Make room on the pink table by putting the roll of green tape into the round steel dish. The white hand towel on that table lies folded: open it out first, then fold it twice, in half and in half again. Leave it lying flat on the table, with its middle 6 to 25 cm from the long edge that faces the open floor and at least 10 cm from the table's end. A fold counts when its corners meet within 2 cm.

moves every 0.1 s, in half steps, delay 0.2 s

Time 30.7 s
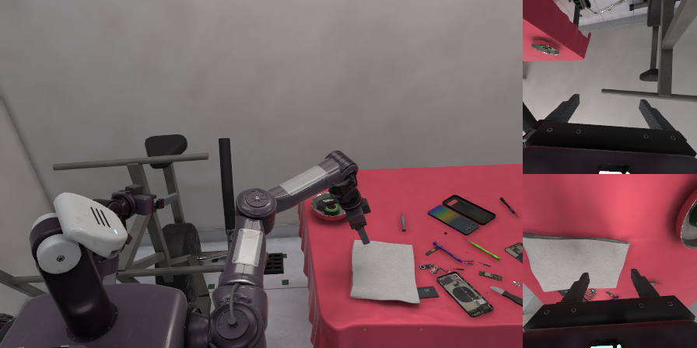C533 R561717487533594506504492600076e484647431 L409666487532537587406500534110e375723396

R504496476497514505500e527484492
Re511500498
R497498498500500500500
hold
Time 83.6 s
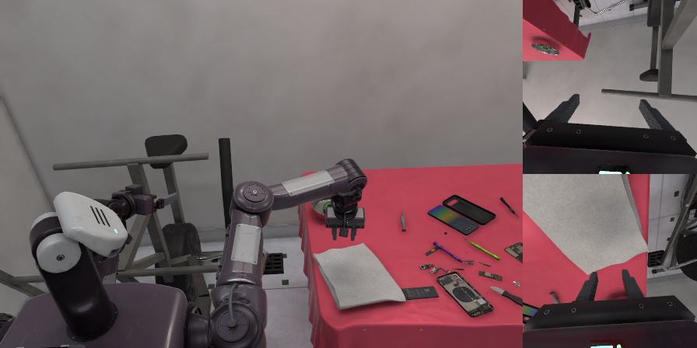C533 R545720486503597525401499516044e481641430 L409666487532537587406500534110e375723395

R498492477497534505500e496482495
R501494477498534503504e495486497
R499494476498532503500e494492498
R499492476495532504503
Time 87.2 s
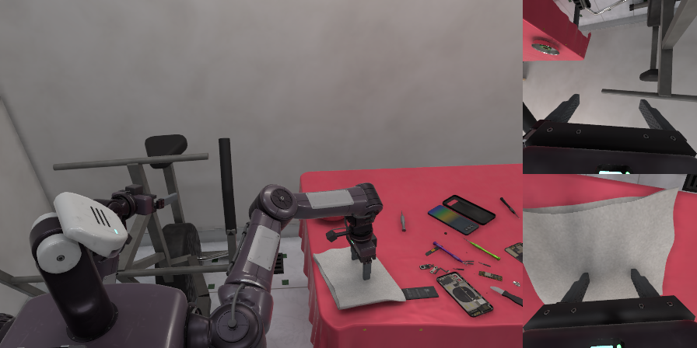C533 R555738470505600501479500598076e493644429 L409666486532537587406500534110e375723395

hold
R498500499
R498502499
R499504497
R498504499
hold
R503502495500504500500
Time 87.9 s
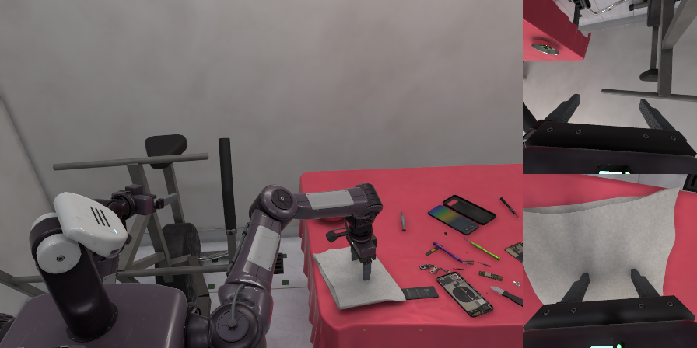C533 R555739471505600501479500598076e493644429 L409666486532537587406500534110e375723395

R512502489500512500500
R520502484500516500500
R524502482500518500500
R524502482501518498500 L499498497
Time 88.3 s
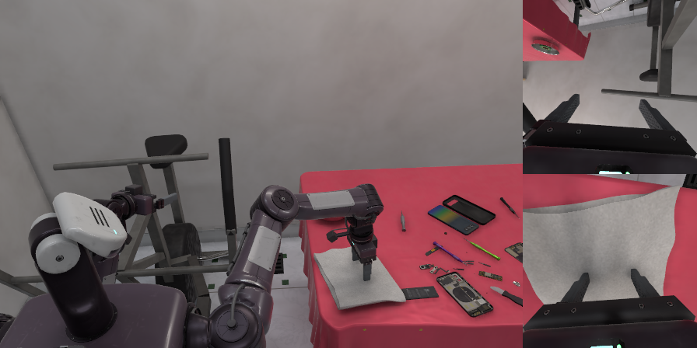C533 R556739470505600501483500598076e494644429 L409666487532537587406500534110e375723395

R524502482499518497500
R517502485498514499500
R508502491
hold
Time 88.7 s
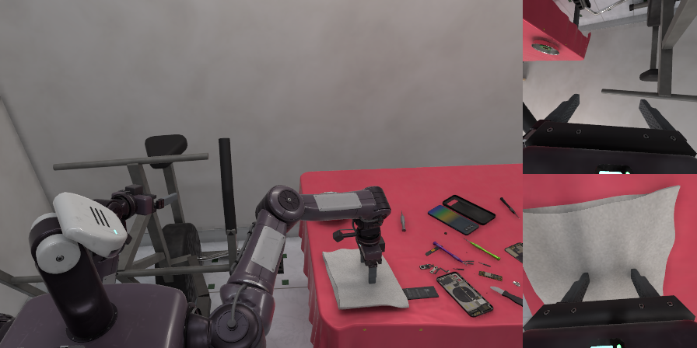C533 R561739467505600501495499600076e497644427 L409666486532537587406500534110e375723395

hold
R499478497
R499456494501500498494
R492444490503500499500
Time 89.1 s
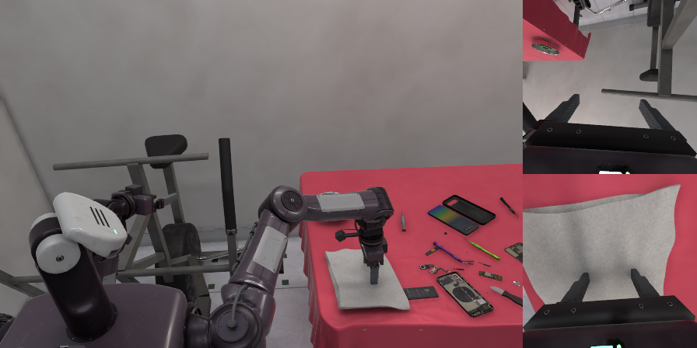C533 R562739466505600500498500600076e498644427 L409666486532537587406500534110e375723395

R478442486506500502483
R462442477512502503500
R449442469516502505470
R444442465517502507500
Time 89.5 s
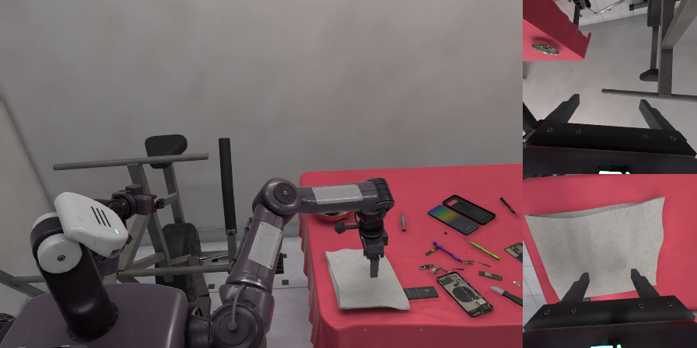C533 R560728465505600503498497600076e494637427 L409666486532537587406500534110e375723395

R445448466517502507500e448452485
R467468478512502503500
hold
hold
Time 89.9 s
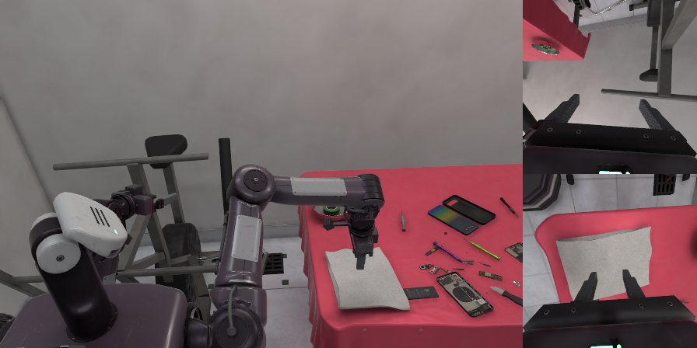C533 R549716458501599516500484599046e480626425 L409666486532537587406500534110e375723395

hold
hold
hold
R517510463497500501500
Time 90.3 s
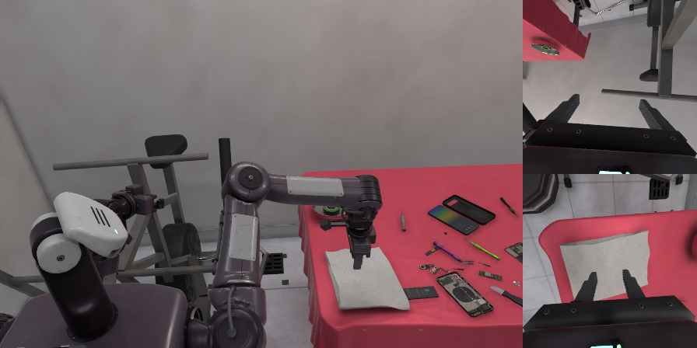C533 R548715458501598518501482598046e479625424 L409666487532538587406500534110e375723395

R535524432496500499500
R542534422496502499500
R537538429
R525546440497500501500e533522505
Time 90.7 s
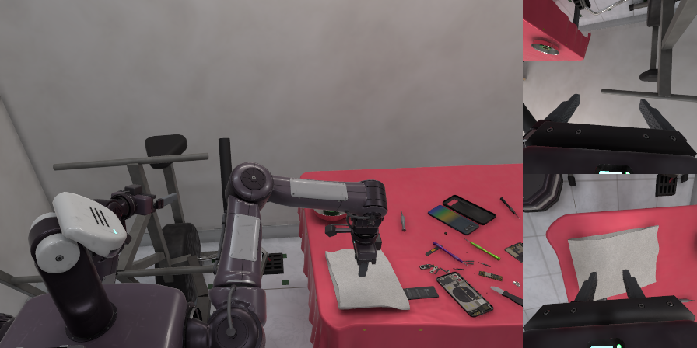C533 R551718450501599516501484599046e482626425 L409666487532537587406500534110e375723395

R515554452
R505554467
R499548480
R498532489
